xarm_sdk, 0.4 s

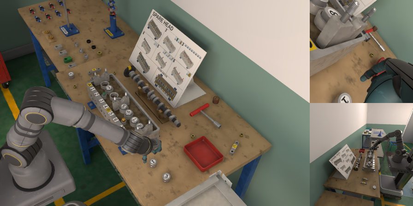R 469 -170 66, 0 0 -100, 98 18 0, 42, tips 13 1 105, 13 77 106, 5 36 62. Base. Camera 67 -782 1101, 39 58 -72, 84 -54 2
arm.set_servo_cartesian([469.1, -169.8, 65.9, 179.9, 0.1, 100.4])
arm.set_gripper_position(448)
arm.move_thumb(13.0, 1.4, 104.9)
arm.move_index(12.9, 76.7, 105.5)
arm.move_middle(5.4, 36.2, 62.1)
base.move(0.0, 0.0, 0.0)

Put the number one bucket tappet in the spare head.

arm.set_servo_cartesian([470.2, -174.0, 56.8, 179.8, 0.3, 100.5])
arm.set_gripper_position(447)
arm.move_thumb(12.9, 1.5, 104.9)
arm.move_index(12.9, 76.9, 105.5)
arm.move_middle(5.4, 36.4, 61.8)
base.move(-0.1, -0.1, 0.0)
